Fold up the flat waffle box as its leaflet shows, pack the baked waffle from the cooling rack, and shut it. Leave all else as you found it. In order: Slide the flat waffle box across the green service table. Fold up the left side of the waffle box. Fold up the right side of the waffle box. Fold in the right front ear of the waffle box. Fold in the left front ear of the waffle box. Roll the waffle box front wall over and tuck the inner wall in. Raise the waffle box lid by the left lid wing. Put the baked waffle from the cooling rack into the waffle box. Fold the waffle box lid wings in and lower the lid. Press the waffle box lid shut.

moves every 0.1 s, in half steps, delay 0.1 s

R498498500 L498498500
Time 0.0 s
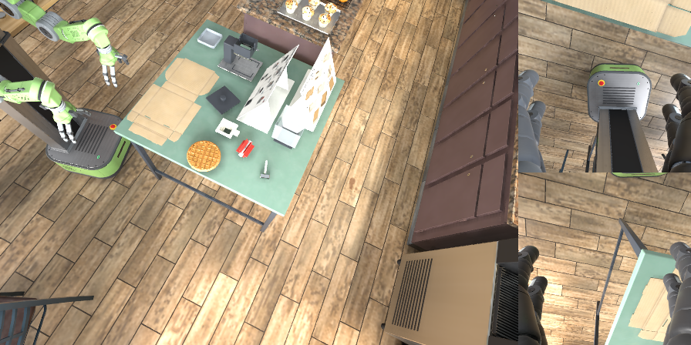C567 R326783408501600499520501598126t518426647i518574647m482574647r482426647e257748429 L354784489499600499481499402126t518574647i518426647m482426647r482574647e289748519

E491499
R498500502 E469496
L498500502 E437492
E403487
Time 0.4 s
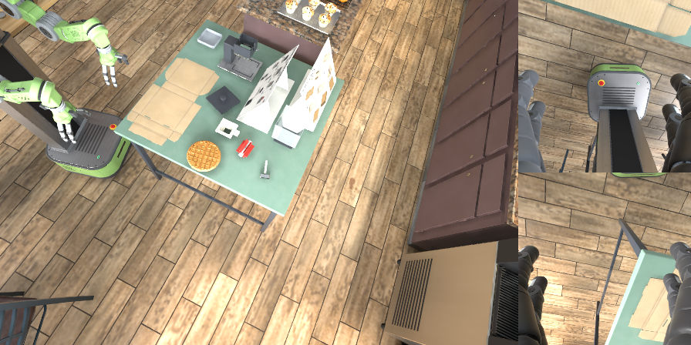C567 R326783408500600499520501598126t518426647i518574647m482574647r482426647e257748429 L354784489499600499481499402126t518574647i518426647m482426647r482574647e289748519

E376484
E360482
E357482
E367483
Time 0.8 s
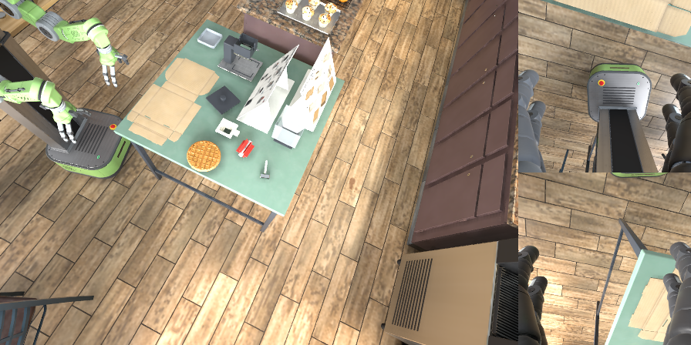C567 R326783408500600499520501598126t518426647i518574647m482574647r482426647e257748429 L354784489499600499481499402126t518574647i518426647m482426647r482574647e289748519

E390486
E423490
hold
hold
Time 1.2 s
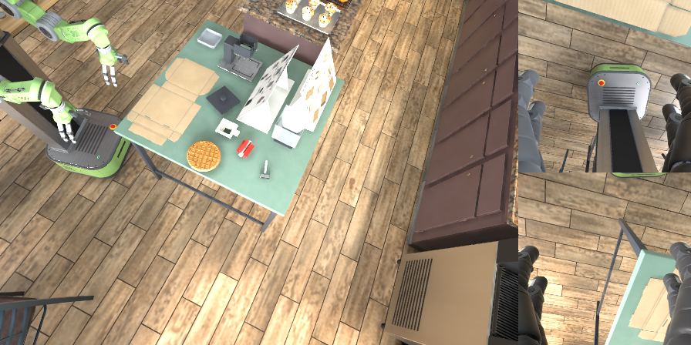C567 R326783408500600499520501598126t518426647i518574647m482574647r482426647e257748429 L354784489499600499481499402126t518574647i518426647m482426647r482574647e289748519

hold
hold
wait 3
E504500
E521499
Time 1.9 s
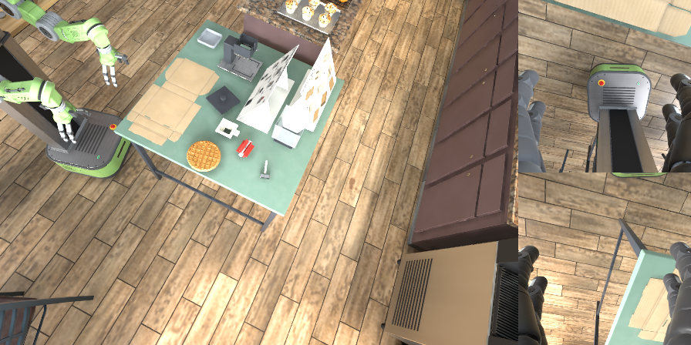C567 R326783408500600499520501598126t518426647i518574647m482574647r482426647e257748429 L354784489499600499481499402126t518574647i518426647m482426647r482574647e289748519

E547499
E578498
E607497
E632496
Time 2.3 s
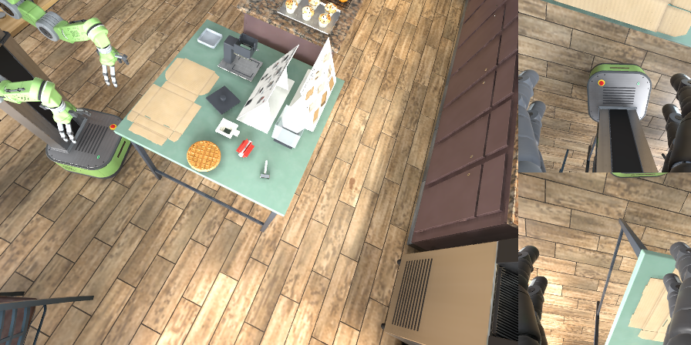C567 R326783408500600499520501598126t518426647i518574647m482574647r482426647e257748429 L354784489499600499481499402126t518574647i518426647m482426647r482574647e289748519

E651495
E662495
E666495
E660495
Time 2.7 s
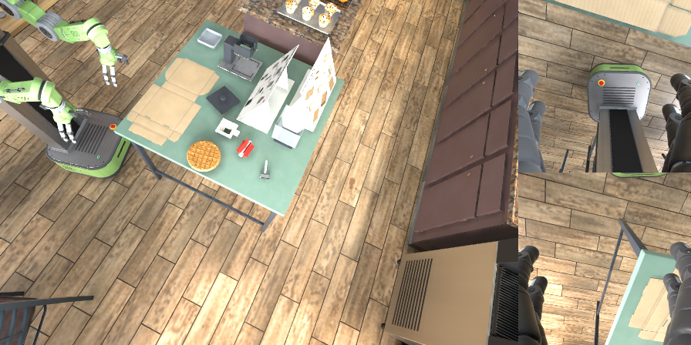C567 R326783408500600499520501598126t518426647i518574647m482574647r482426647e257748429 L354784489499600499481499402126t518574647i518426647m482426647r482574647e289748519

E647495
E627496
E601497
E570498
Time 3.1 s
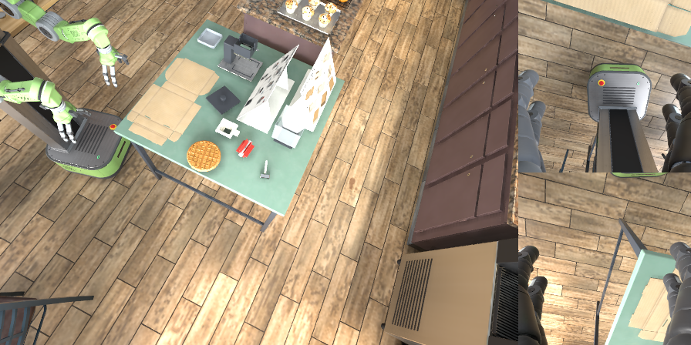C567 R326783408500600499520501598126t518426647i518574647m482574647r482426647e257748429 L354784489499600499481499402126t518574647i518426647m482426647r482574647e289748519

hold
hold
hold
hold
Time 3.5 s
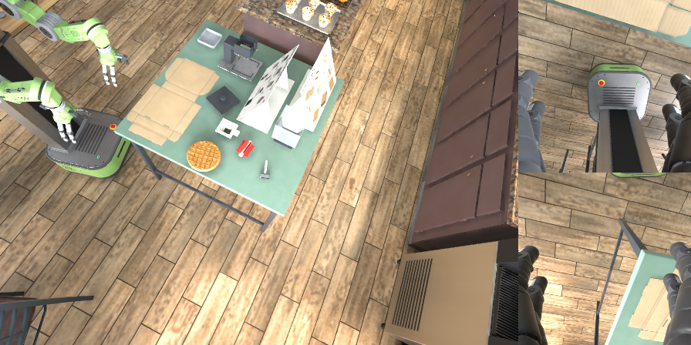C567 R326783408500600499520501598126t518426647i518574647m482574647r482426647e257748429 L354784489499600499481499402126t518574647i518426647m482426647r482574647e289748519

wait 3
B500499500
B501494498
B503486495
B504477493
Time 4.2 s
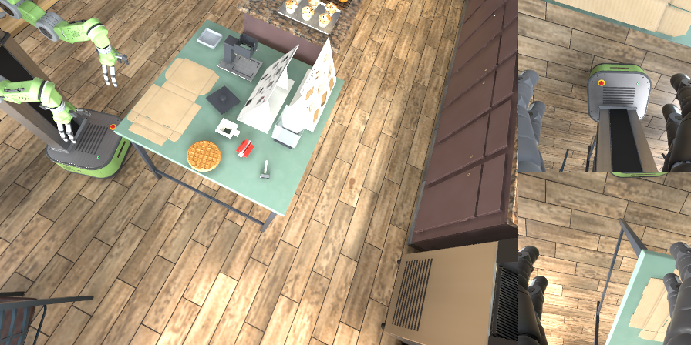C567 R326783407500600499520501598126t518426647i518574647m482574647r482426647e256748426 L354784488499600499480499402126t518574647i518426647m482426647r482574647e289748516

B505470490
B507462487
B508455485
B509449484
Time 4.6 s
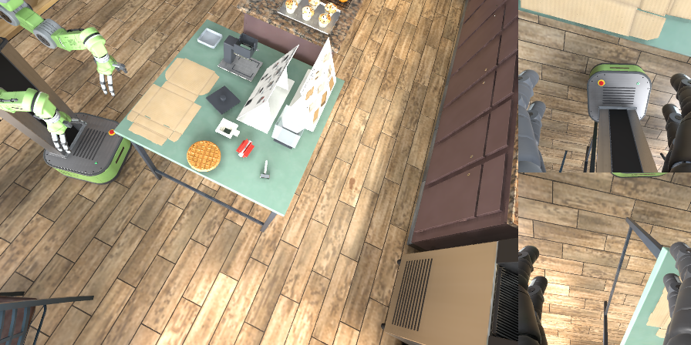C567 R323783392500600499523501597126t518426647i518574647m482574647r482426647e255748415 L353784473499600499478499403126t518574647i518426647m482426647r482574647e290748504

B509444482
B510440481
B510437479
B511434478
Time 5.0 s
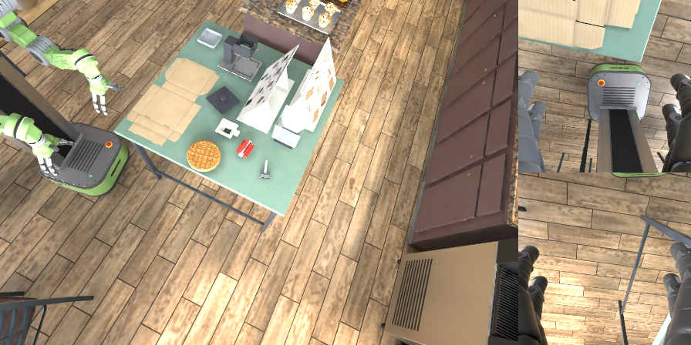C567 R316783361500600499529501596126t518426647i518574647m482574647r482426647e248748384 L351784439499600499472499404126t518574647i518426647m482426647r482574647e289748470

B511434478
B511434479
B511435479
B511437480
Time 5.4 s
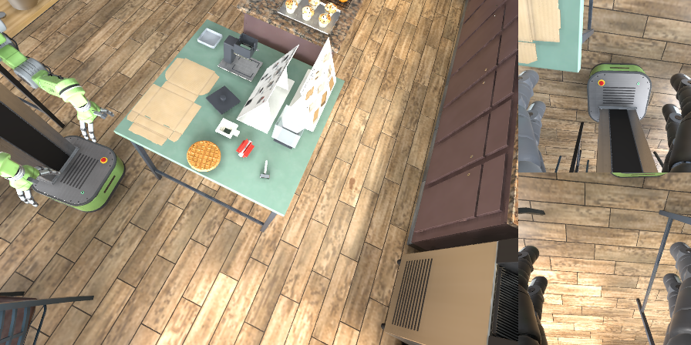C567 R307783327500600499535501594126t518426647i518574647m482574647r482426647e240748355 L346784402499600500466499406126t518574647i518426647m482426647r482574647e287748438

B510440481
B509445482
B508450483
B508457485
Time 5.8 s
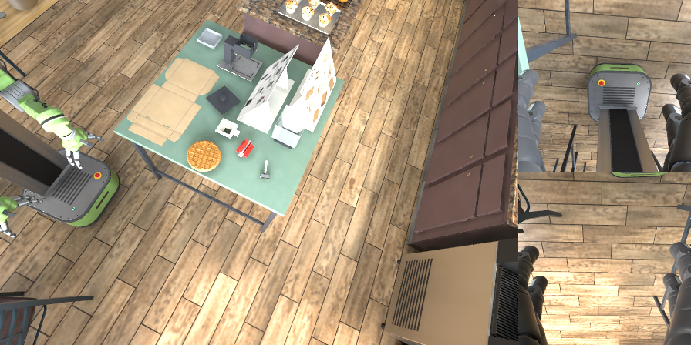C567 R296783298500600499540500592126t518426647i518574647m482574647r482426647e232748331 L340784371499600500461500408126t518574647i518426647m482426647r482574647e283748412

B507463488
B505471491
B503479493
B502487496
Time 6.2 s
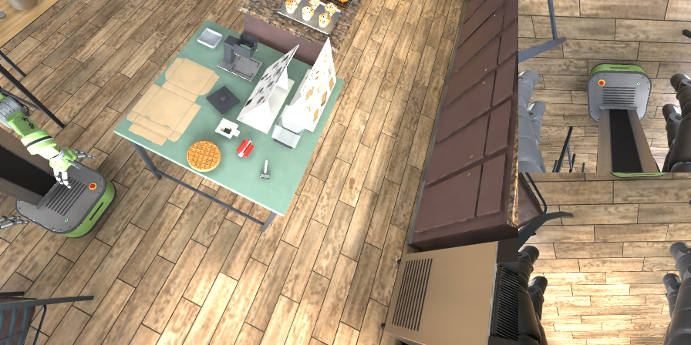C567 R290783281500600499543500590126t518426647i518574647m482574647r482426647e227748318 L336784353499600500458500409126t518574647i518426647m482426647r482574647e280748397

hold
B502499500
B504501500
B507501500
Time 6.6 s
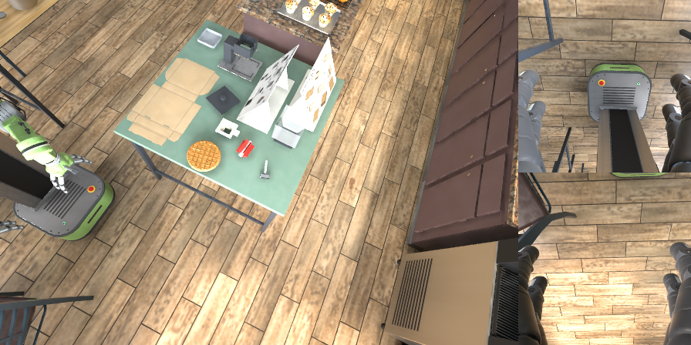C567 R289783279500600499544501590126t518426647i518574647m482574647r482426647e227748316 L335784351499600500457499410126t518574647i518426647m482426647r482574647e281748395

B509500500
B512500500
B515500500
B518500499
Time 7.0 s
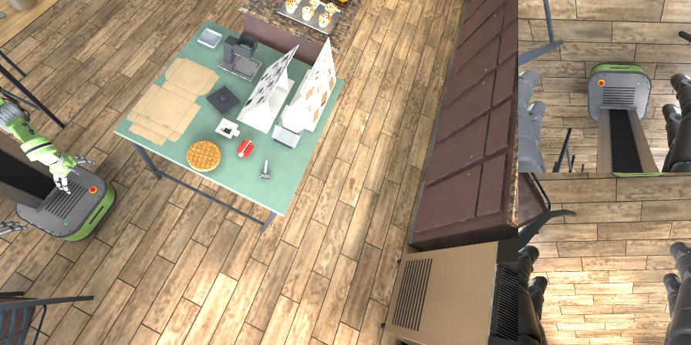C567 R292783277500600499544501590126t518426647i518574647m482574647r482426647e230748315 L339784349499600500457499410126t518574647i518426647m482426647r482574647e284748394

B520499499
B523500500
B525500500
B528500500
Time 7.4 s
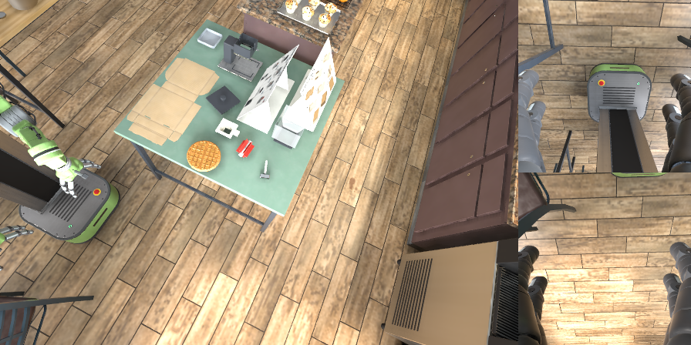C567 R301783273500600499544501590126t518426647i518574647m482574647r482426647e240748310 L347784345499600500457499410126t518574647i518426647m482426647r482574647e294748389

B530500500
B533500500
B535500499
B537500499
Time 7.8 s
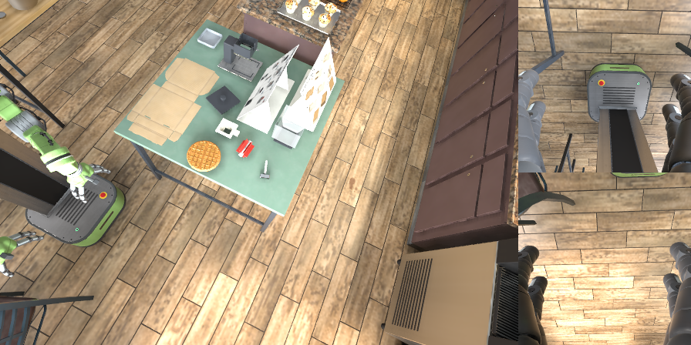C567 R311783268500600499544501590126t518426647i518574647m482574647r482426647e249748305 L358784339499600500457499410126t518574647i518426647m482426647r482574647e303748384

B539500500
B541500500
B544500500
B546500499
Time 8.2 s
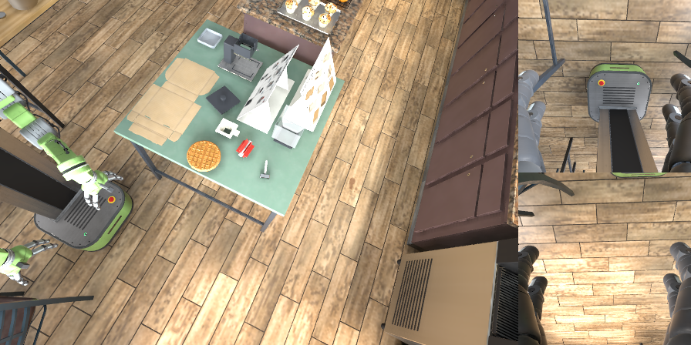C567 R328783259500600499544501590126t518426647i518574647m482574647r482426647e268748296 L375784331499600500457499410126t518574647i518426647m482426647r482574647e322748375

B548500499
B549500500
B551500500
B553500499
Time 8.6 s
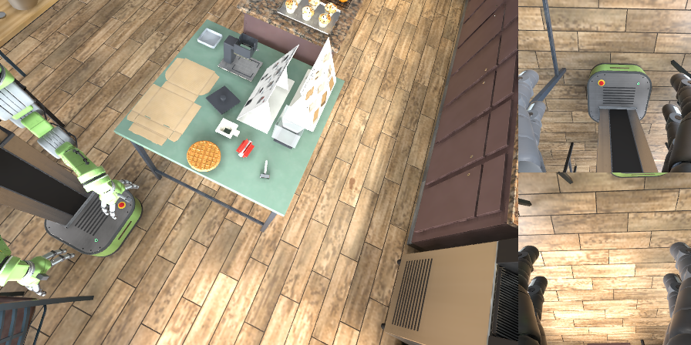C567 R344783251500600499544501590126t518426647i518574647m482574647r482426647e282748289 L391784323499600500457499410126t518574647i518426647m482426647r482574647e336748368

B555500499
B556500500
B558500500
B559500499
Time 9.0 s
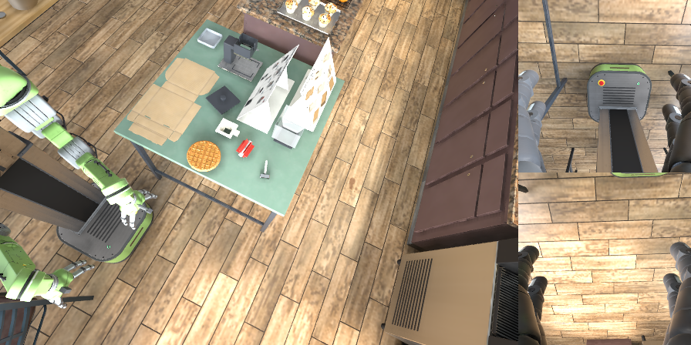C567 R364783241500600499544501590126t518426647i518574647m482574647r482426647e303748279 L411784312499600500457499410126t518574647i518426647m482426647r482574647e356748358

B560500499
B562500500
B563500500
B563500499
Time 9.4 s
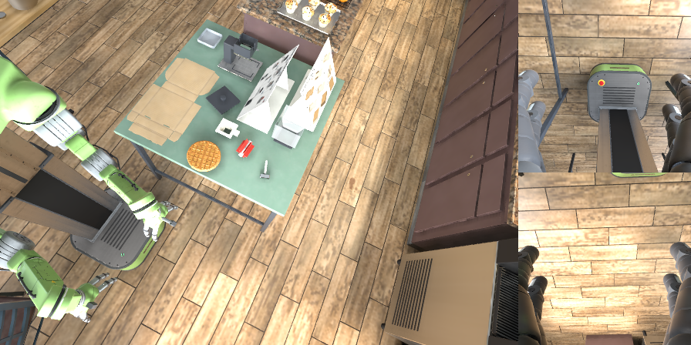C567 R387783230500600499544501590126t518426647i518574647m482574647r482426647e326748267 L435784301499600500456499410126t518574647i518426647m482426647r482574647e380748346

B564500499
B565500499
B566500499
B566500499
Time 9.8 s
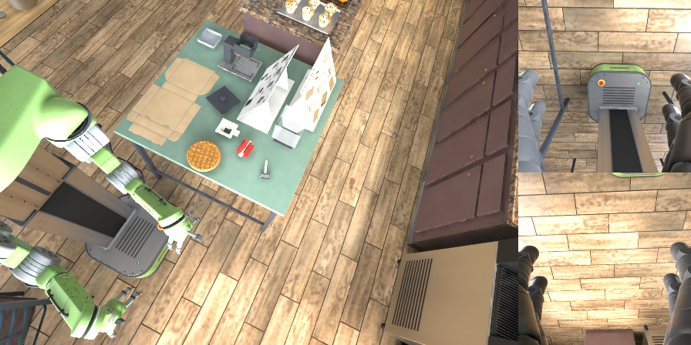C567 R415783216500600499545501590126t518426647i518574647m482574647r482426647e356748252 L462784287499600500456499410126t518574647i518426647m482426647r482574647e411748331

B567500500
R497498501 B568500500
B567500499
B567500499
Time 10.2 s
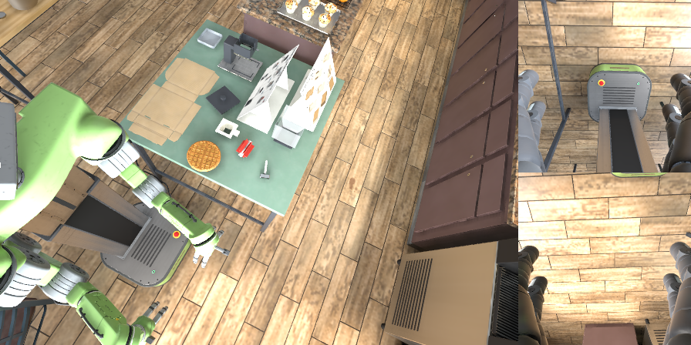C567 R437783204500600499545501590126t518426647i518574647m482574647r482426647e376748242 L485784275499600500456499410126t518574647i518426647m482426647r482574647e430748321

B567500500
B568500500
B567500499
B566500499
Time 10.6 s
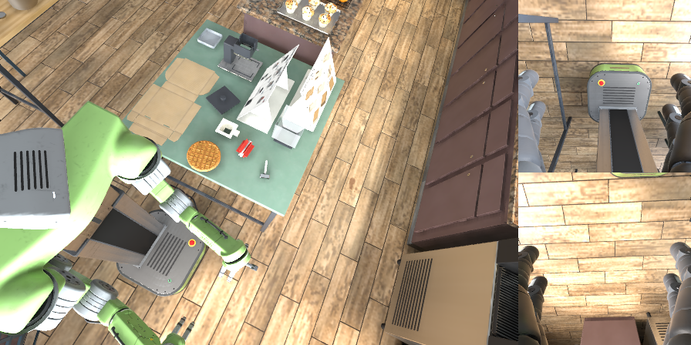C567 R463783191500600499545501589126t518426647i518574647m482574647r482426647e401748229 L510784262499600500456499410126t518574647i518426647m482426647r482574647e455748308

B566500499
B566500499
B565500499
B564500500
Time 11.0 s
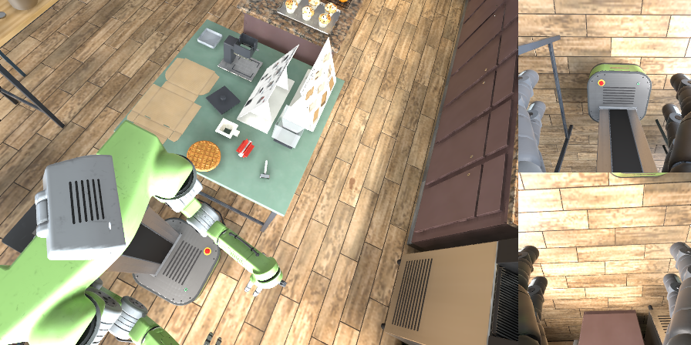C567 R488783178500600499545501589126t518426647i518574647m482574647r482426647e426748217 L535784249499600500456499410126t518574647i518426647m482426647r482574647e481748295

B564500500
B563500499
B562500499
B560500500
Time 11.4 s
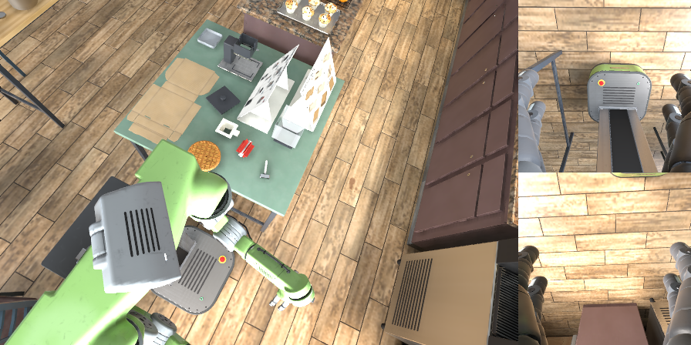C567 R515783164500600499545501589126t518426647i518574647m482574647r482426647e456748201 L563784235499600500455499410126t518574647i518426647m482426647r482574647e511748279

B559500500
B557500499
B556500499
B554500500
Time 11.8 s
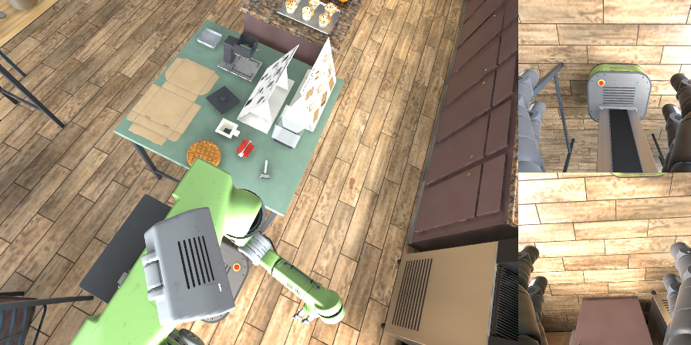C567 R534783154500600499545501589126t518426647i518574647m482574647r482426647e473748193 L582784225499600500455499410126t518574647i518426647m482426647r482574647e528748271

B553500500
B551500499
B549500499
B547499500
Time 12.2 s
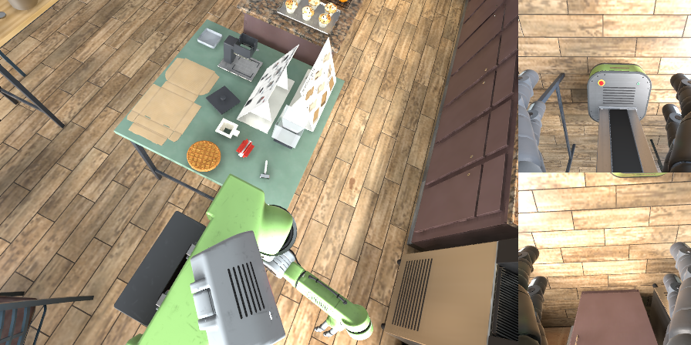C567 R557783142500600499546501589126t518426647i518574647m482574647r482426647e498748180 L605784213499600500455499411126t518574647i518426647m482426647r482574647e553748258

B546499500
B543500499
B541501499
B539500500
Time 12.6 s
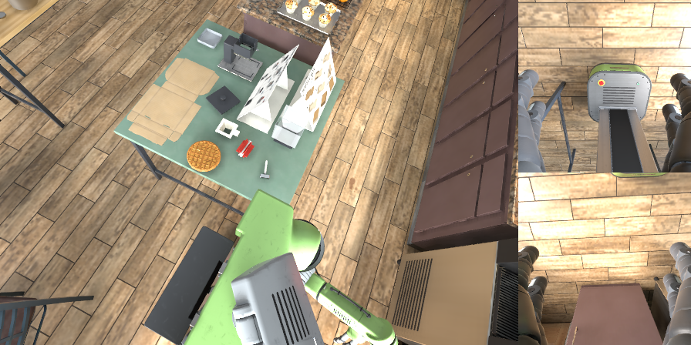C567 R573783133500600499546501589126t518426647i518574647m482574647r482426647e514748171 L622784204499600500455499411126t518574647i518426647m482426647r482574647e569748249

B537500500
B534500500
B532500500
B530500500
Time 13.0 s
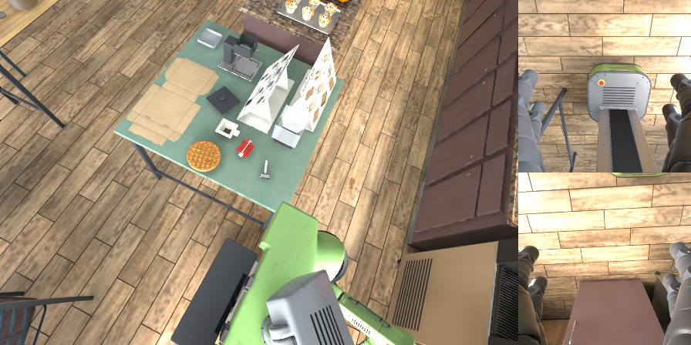C567 R587783126500600499546501589126t518426647i518574647m482574647r482426647e527748164 L636784197499600500455499411126t518574647i518426647m482426647r482574647e582748243

B528500499
B525500499
B522500500
B519500500
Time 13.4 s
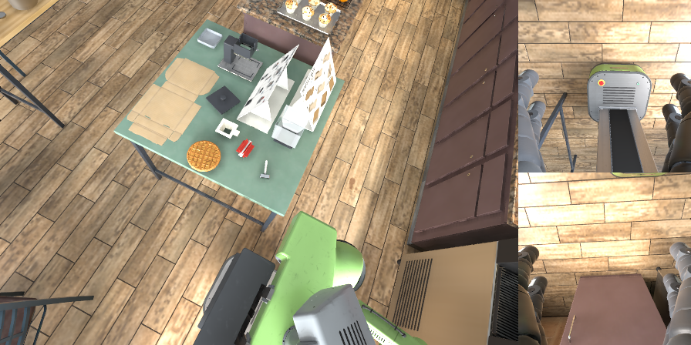C567 R596783122500600499546501589126t518426647i518574647m482574647r482426647e535748161 L645784192499600500455499411126t518574647i518426647m482426647r482574647e590748238

B517500500
B515500500
B512500500
B509500500
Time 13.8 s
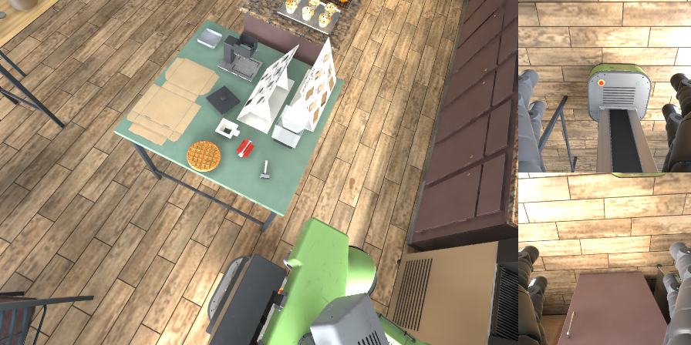C567 R603783118500600499546501589126t518426647i518574647m482574647r482426647e542748157 L651784189499600500455499411126t518574647i518426647m482426647r482574647e597748235

B506500500
B504500500
hold
hold
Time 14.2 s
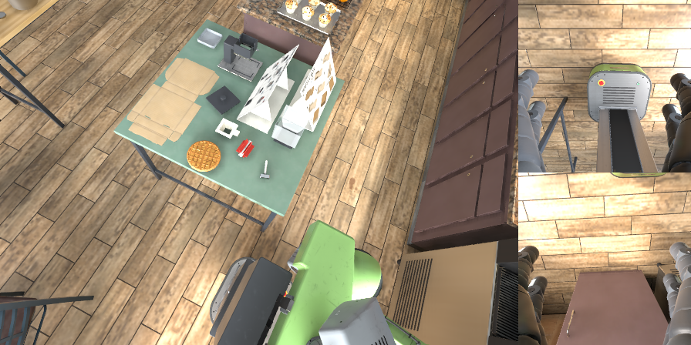C567 R605783117500600499546501589126t518426647i518574647m482574647r482426647e544748156 L654784187499600500455499411126t518574647i518426647m482426647r482574647e600748234

hold
E495501
E476506
E445515
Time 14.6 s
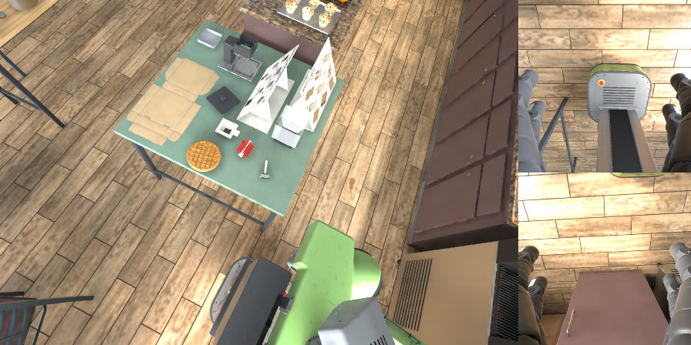C567 R605783117500600499546501589126t518426647i518574647m482574647r482426647e545748156 L654784187499600500455499411126t518574647i518426647m482426647r482574647e600748234

E410525
E382533
E366537
E366537
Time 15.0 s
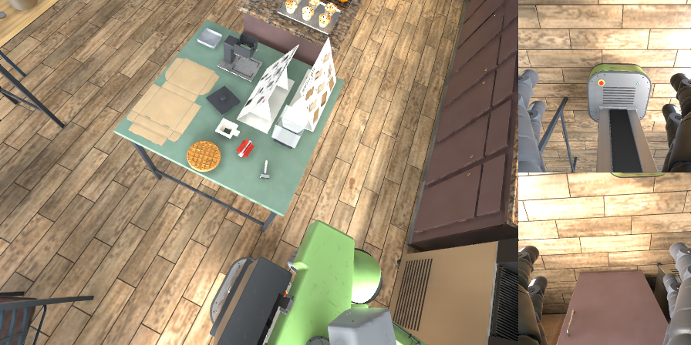C567 R605783117500600499546501589126t518426647i518574647m482574647r482426647e545748156 L654784187499600500455499411126t518574647i518426647m482426647r482574647e600748234

E380533
E407526
E443516
hold
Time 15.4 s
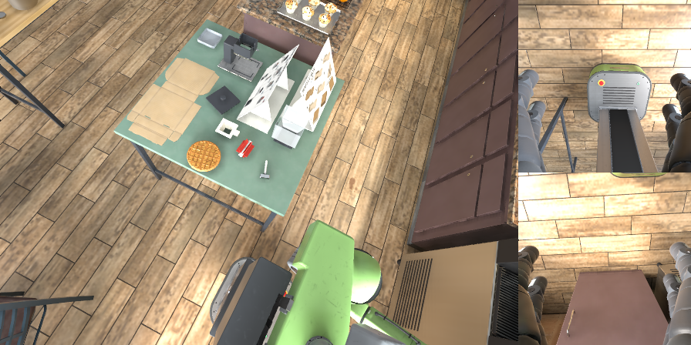C567 R605783117500600499546501589126t518426647i518574647m482574647r482426647e545748156 L654784187499600500455499411126t518574647i518426647m482426647r482574647e600748234

hold
hold
hold
hold
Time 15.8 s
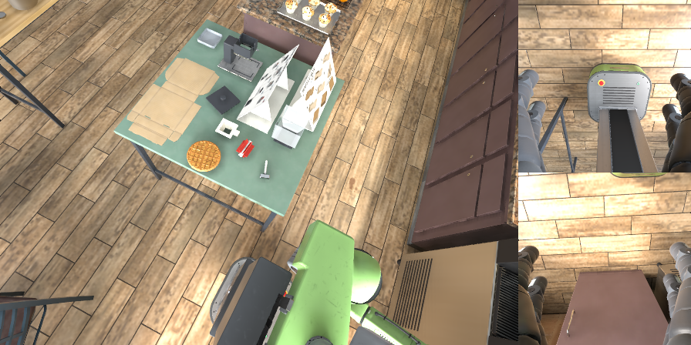C567 R605783117500600499546501589126t518426647i518574647m482574647r482426647e545748156 L654784187499600500455499411126t518574647i518426647m482426647r482574647e600748234

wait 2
B502500503
B505500509
B509501517
B513501524
B516501530
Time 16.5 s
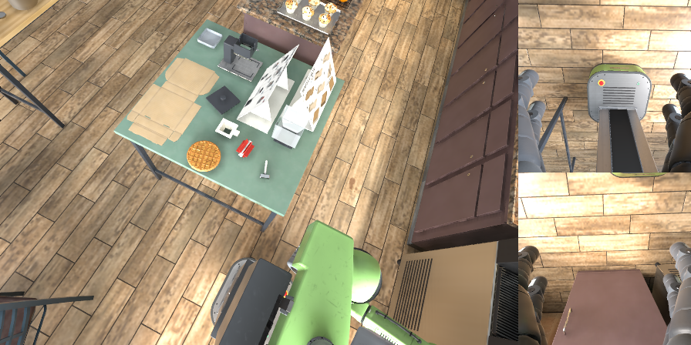C567 R609783118500600499543501590126t518426647i518574647m482574647r482426647e548748155 L656784189499600500457499410126t518574647i518426647m482426647r482574647e601748234

B519501536
B523502542
B526502548
B529502555
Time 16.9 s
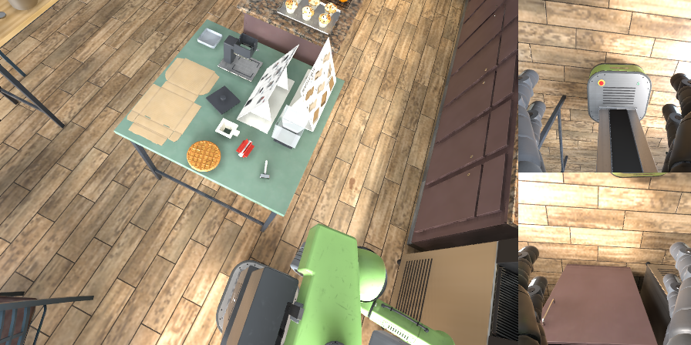C567 R629783123500600499532501595126t518426647i518574647m482574647r482426647e566748152 L667784200499600500469499405126t518574647i518426647m482426647r482574647e608748238

B531503560
B534504565
B537504569
B539504573
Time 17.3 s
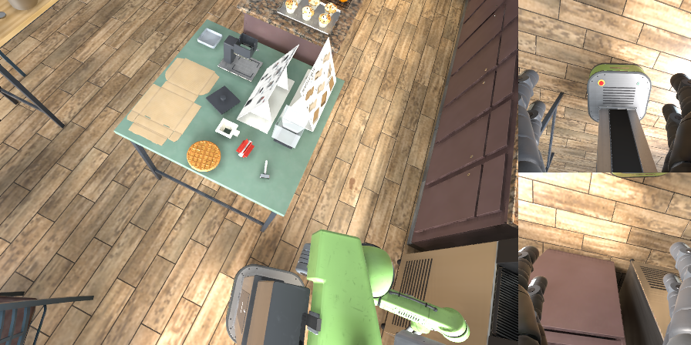C567 R653783133501600499517501599126t518426647i518574647m482574647r482426647e584748152 L679784215499600499484499401126t518574647i518426647m482426647r482574647e613748243

B540504576
B542504579
B544505582
B544505584
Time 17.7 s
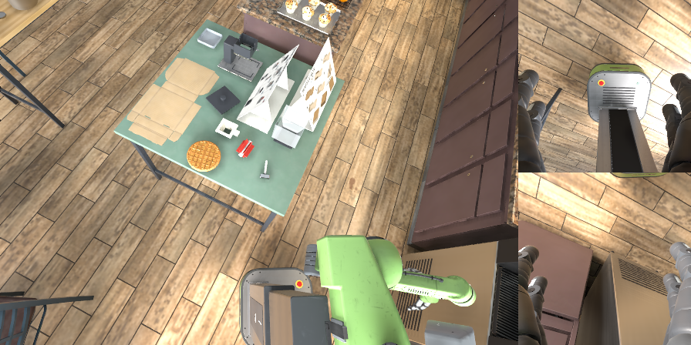C567 R689783158501600499491501600126t518426647i518574647m482574647r482426647e621748160 L692784243499600499509499400126t518574647i518426647m482426647r482574647e623748255

B544505585
B545505586
B546506586
B546506586
